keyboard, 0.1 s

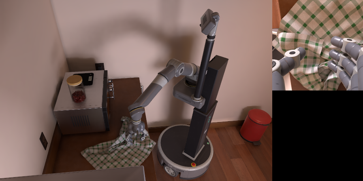R -15 1162 879, -1 100 -2, -100 -2 -8, 50, tips 0 -38 176, 30 35 178, 0 35 178, -30 35 178. Camera 2166, -1 64 77, 100 1 0

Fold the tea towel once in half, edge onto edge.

-
